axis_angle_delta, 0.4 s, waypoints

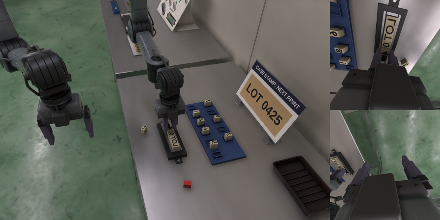R 489 -36 207, 0 0 -100, 0 -100 0, 94. L 390 275 56, 1 0 -100, 0 -100 0, 23. Base. Camera 1000 94 712, -72 19 -67, 26 97 0

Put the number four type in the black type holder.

right position: 0.0 0.0 0.0
left position: 0.0 0.0 -0.9; gripper: 1.8
